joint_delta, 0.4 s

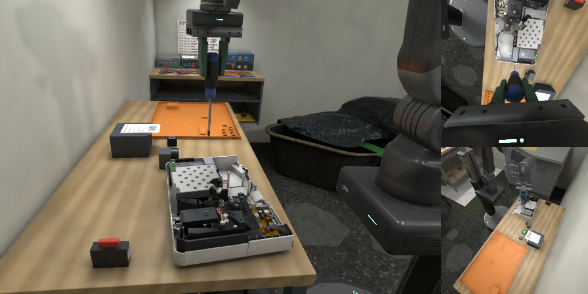R joints 2 25 76 -4 77 -113, 546 -96 289, 2 -8 -100, 93 37 -1, 33. Torso joints 490. Camera 566 523 379, -7 -91 -41, -100 6 5

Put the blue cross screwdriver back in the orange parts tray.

R552511490474494587467
